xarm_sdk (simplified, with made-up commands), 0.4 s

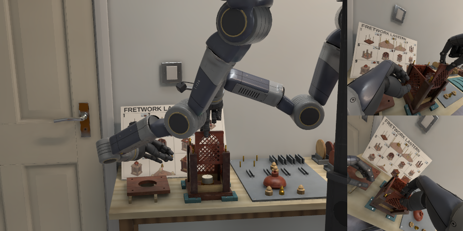R 424 67 227, 1 0 -100, 87 -50 1, 1, tips 16 39 125, 24 55 125, 7 55 126, -10 43 56, -22 42 51. L 501 167 146, -36 -79 -49, -83 51 -22, 11, tips 15 -34 124, 21 -60 126, 4 -60 125, -12 -60 122, -28 -62 109. Base. Camera -661 887 581, 82 -53 -21, -54 -84 -3
right.set_servo_cartesian([423.6, 66.9, 226.9, 179.5, -0.1, 60.0])
right.set_gripper_position(7)
right.move_thumb(16.1, 38.9, 124.6)
right.move_index(24.4, 54.6, 125.5)
right.move_middle(6.9, 54.8, 125.7)
right.move_ring(-10.3, 42.9, 55.7)
right.move_little(-22.2, 42.2, 51.0)
left.set_servo_cartesian([501.4, 166.9, 145.5, -155.9, -57.6, -142.2])
left.set_gripper_position(96)
left.move_thumb(15.1, -33.7, 124.3)
left.move_index(21.0, -59.7, 125.8)
left.move_middle(4.1, -59.6, 125.1)
left.move_ring(-12.5, -60.2, 121.8)
left.move_little(-27.8, -62.4, 109.4)
base.move(0.0, 0.0, 0.0)

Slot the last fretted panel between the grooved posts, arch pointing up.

right.set_servo_cartesian([423.4, 68.4, 169.7, 180.2, -0.2, 60.0])
right.set_gripper_position(0)
right.move_thumb(18.1, 54.8, 118.7)
right.move_index(22.2, 45.8, 121.8)
right.move_middle(5.9, 46.9, 121.7)
right.move_ring(-10.6, 42.3, 56.1)
right.move_little(-21.8, 42.2, 51.2)
left.set_servo_cartesian([501.5, 166.8, 145.5, -156.0, -57.6, -142.1])
left.set_gripper_position(93)
left.move_thumb(15.2, -33.8, 124.3)
left.move_index(21.0, -59.6, 125.8)
left.move_middle(4.1, -59.2, 125.6)
base.move(-0.1, 0.0, 0.0)
